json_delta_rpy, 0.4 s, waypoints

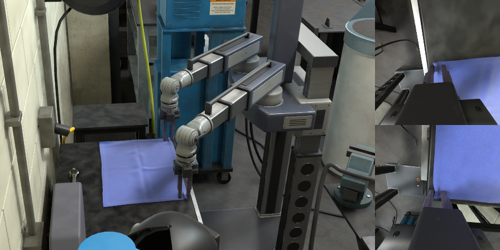R 476 231 15, 0 0 -100, 100 1 0, 19. L 473 617 15, 1 0 -100, 100 1 1, 20. Camera 748 2061 1137, -16 -85 -50, -99 17 4

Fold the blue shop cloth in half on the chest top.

{"right": {"position": {"x": 8.2, "y": 0.4, "z": -0.6}, "rotation": {"roll": -0.1, "pitch": -0.6, "yaw": 0.2}, "grip": 0.07}, "left": {"position": {"x": 7.8, "y": 0.0, "z": -0.8}, "rotation": {"roll": -0.3, "pitch": -0.5, "yaw": -0.2}, "grip": 0.07}}
